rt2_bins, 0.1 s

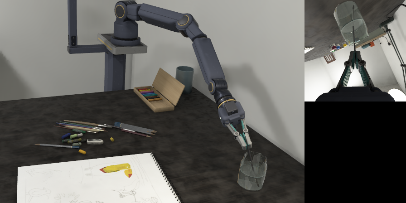R 869 103 131, 90 -9 -43, 28 88 39, 2. Camera 1597 -556 643, -83 40 -39, 40 91 7

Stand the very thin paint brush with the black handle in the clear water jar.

0 128 128 128 128 128 128 187
